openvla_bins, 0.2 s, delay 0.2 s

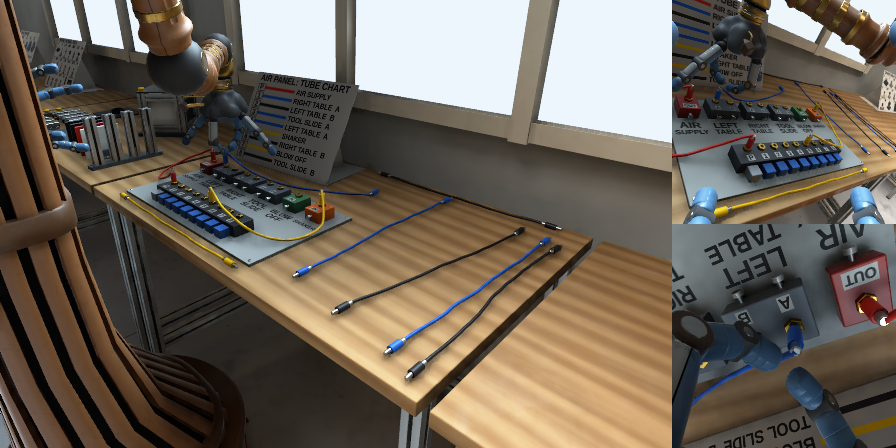R -314 -211 1385, 0 90 44, 35 -41 84, 13, tips 0 -16 163, 146 0 157, 0 16 163, -145 0 158. L -663 -279 1170, 98 -10 16, 4 -71 -70, 195, tips 0 110 179, 110 0 179, 0 -109 179, -109 0 179. Camera 505, 0 -90 -44

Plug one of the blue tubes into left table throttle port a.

128 128 128 128 128 128 17 128 128 128 128 128 128 128 128 128 128 128 128 128 128 128 128 128 128 255 128 128 128 128 128 128 128 128 128 128 128 128
